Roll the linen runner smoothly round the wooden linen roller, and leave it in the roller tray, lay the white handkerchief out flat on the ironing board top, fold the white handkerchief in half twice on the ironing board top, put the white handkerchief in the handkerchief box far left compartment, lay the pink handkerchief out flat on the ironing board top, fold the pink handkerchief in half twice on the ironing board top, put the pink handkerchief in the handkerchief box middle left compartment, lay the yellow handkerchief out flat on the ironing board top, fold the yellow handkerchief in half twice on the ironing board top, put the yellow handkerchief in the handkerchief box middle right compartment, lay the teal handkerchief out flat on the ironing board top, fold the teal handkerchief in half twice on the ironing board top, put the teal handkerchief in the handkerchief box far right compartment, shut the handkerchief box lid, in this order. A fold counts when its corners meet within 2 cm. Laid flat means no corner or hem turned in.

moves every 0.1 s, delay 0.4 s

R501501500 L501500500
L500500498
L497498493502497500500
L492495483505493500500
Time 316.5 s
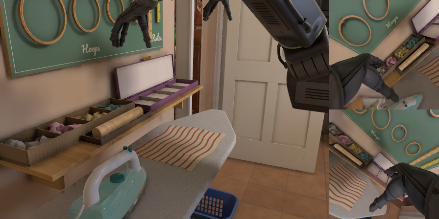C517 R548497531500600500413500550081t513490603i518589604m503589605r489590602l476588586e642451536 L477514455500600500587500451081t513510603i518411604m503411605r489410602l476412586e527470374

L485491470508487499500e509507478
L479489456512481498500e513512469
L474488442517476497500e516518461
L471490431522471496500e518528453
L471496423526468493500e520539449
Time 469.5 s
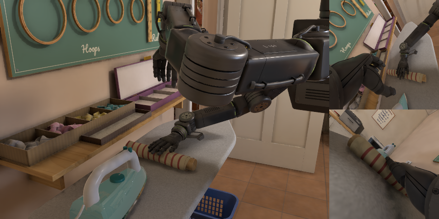C517 R498622484469584456453446431024t547588560i523619583m504629586r485621582l466603572e590574528 L502540454500600500526500403062t512498604i518423606m503424605r489424603l477424591e517516361

R492502487i501503496
R492503487i501502497
R494503490t498498505
R496504494
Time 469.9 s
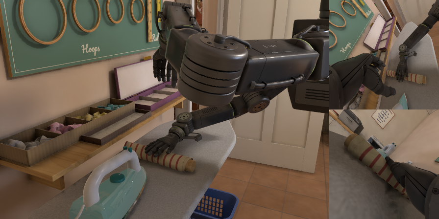C517 R496621480469584455452446431023t548588560i521618585m504629586r485621582l466603572e587574525 L502540454500600500526500403062t512498604i518423606m503424605r489424603l477424591e517516361

hold
Rt497498504
hold
hold
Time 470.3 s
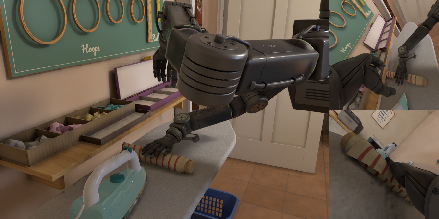C517 R493621477469584455452446431024t547588562i522618584m504629586r485621582l466603571e585573522 L502540454500600500526500403062t512498604i518423606m503424605r489424603l477424591e517516361

hold
Rt499498504
R502504503
R504503506t500498504
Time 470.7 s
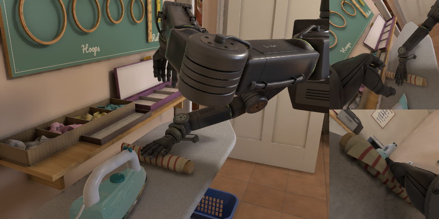C517 R493621476469584456452446431024t546588562i522618584m504629586r485621582l466603571e584573521 L502540454500600500526500403062t512498604i518423606m503424605r489424603l477424591e517516361

R506503509
R508503511
R508503511
R509503512
R509503512t499499502
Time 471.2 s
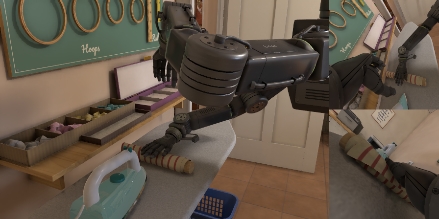C517 R493621477470584456452446431024t547587563i522618584m504629586r485621582l466603571e585573522 L502540454500600500526500403062t512498604i518423606m503424605r489424603l477424591e517516361

R509503512
R509503512
R509502511
R507502509
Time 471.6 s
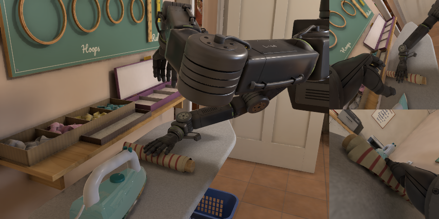C517 R495621480469584456452446431024t546587564i522618584m504629586r485621582l466603571e587574525 L502540454500600500526500403062t512498604i518423606m503424605r489424603l477424591e517516361

Rt501499501
hold
Rt502499500
hold
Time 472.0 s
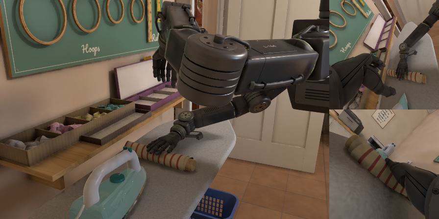C517 R498621484469584456452446431024t545587564i522618584m504629586r485621582l466603571e590574528 L502540455500600500526500403062t512498604i518423606m503424605r489424603l477424591e517516361

Rt502499500
Rt502499500 Lm500499500r500499500l500498499
R501497501 L501502500500501500500t500502500i500498500m500498500r500497500l500496499
R501492501t502499500 L500503501500504500500t500501500i500499500m500499500r500499500l500498499
R502486502 L498505502500506500500t500504500i500496500m500496500r500496499l499495498
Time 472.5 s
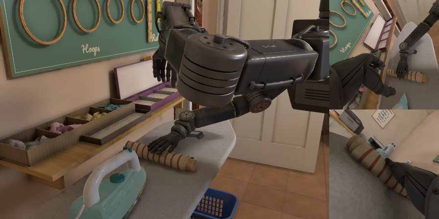C517 R498621485469584456452446430024t546587563i522619584m504629586r485621582l466603571e591575529 L502540454500600500526500403062t512498604i518423606m503424605r489424603l477424591e517516361

R502482502500500499500t500501499 L497507503501507500500t500501500i500499500m500499500r500499499l499499500
R504480503 L497510505500509500500t500503500i500497500m500497500r500497500l500497499
R506479505501501498500t499501499i500502497 L497513507499511500500t500501500i500499500m500499500r500499500l500499500
R509478509502502498500 L497516510498514501500t500502500i500498500m500498500r500498500l500498499
R512478515503503498500 L497518513497515501500
